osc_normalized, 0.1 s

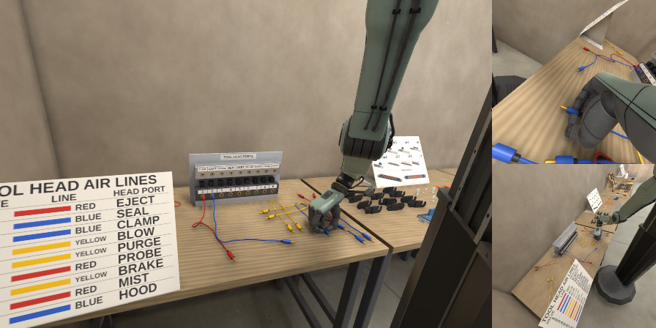R 132 -382 -3, -11 11 -99, 73 68 0, 2, tips 22 39 128, 25 69 130, 8 52 89, -13 48 79. Base. Camera 103 386 491, 41 -85 -32, -89 -45 6

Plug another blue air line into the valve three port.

[0.000, 0.000, 0.000, 0.000, 0.000, 0.000, 0.99, 0.000, 0.000, 0.000, 0.000, 0.000, 0.000, 0.000, 0.000, 0.000, 0.000, 0.000, 0.000, 0.000, 0.000, 0.000]
